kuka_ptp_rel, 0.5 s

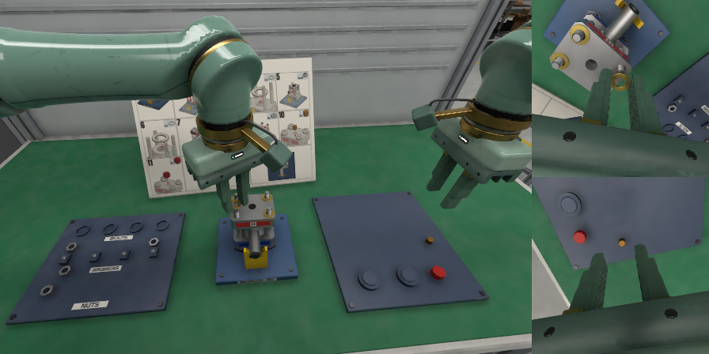R joints 125 59 -105 110 -113 111 -81, 469 -295 141, 0 0 -100, 100 8 0, 30. L joints 117 21 -95 103 -109 106 -99, 456 49 137, 0 0 -100, -57 82 0, 19. Torso joints 258. Base. Camera 184 -1 431, 75 0 -67, 0 -100 0

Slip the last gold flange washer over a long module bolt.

L: PTP_REL {A1 -0.89, A2 0.04, A3 -0.36, A4 0.47, A5 -0.59, A6 -0.81, A7 0.76}
L: GRIP(13.1)
